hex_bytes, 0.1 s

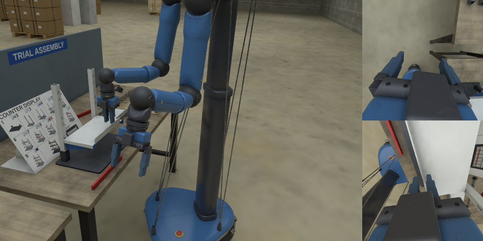R -325 615 1289, 0 100 3, -95 -1 32, 22. L -144 530 768, -17 94 -30, -91 -3 42, 94. Base. Camera 1537, 2 42 91, 100 -4 0

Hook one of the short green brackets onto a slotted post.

6F68937F381081D8B7C4A800800800800800800000800800800
